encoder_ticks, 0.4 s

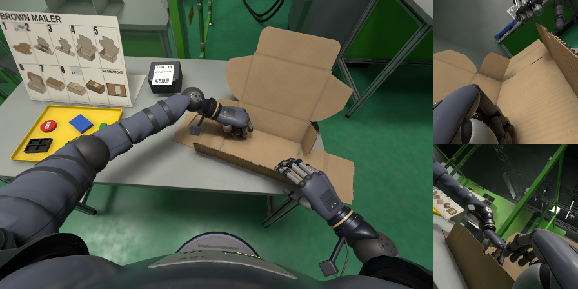R joints -50 36 4 136 126 -17 -102, 319 -163 883, 58 48 -66, 51 42 75, 61, tips 15 9 124, 21 85 125, 4 85 125, -13 85 122, -28 86 110. L joints 49 20 -65 76 104 -53 -68, 502 -65 813, -3 -38 -92, 9 92 -38, 0, tips 21 -44 80, 17 -51 125, 6 -44 74, -10 -40 66, -22 -39 60. Torso joints 679. Camera 117 5 1375, 53 3 -85, 6 -100 0
1479,2455,2098,3597,3484,1854,888,61,15,9,124,21,85,125,4,85,125,-13,85,122,-28,86,110,2605,2277,1308,2908,3233,1444,1277,0,21,-44,80,17,-51,125,6,-44,74,-10,-40,66,-22,-39,60,679

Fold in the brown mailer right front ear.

1439,2416,2245,3531,3582,1699,854,69,15,4,124,21,88,125,4,89,125,-13,89,122,-28,91,109,2602,2270,1303,2896,3229,1444,1271,0,22,-44,80,16,-57,126,6,-44,74,-10,-40,66,-22,-39,61,678
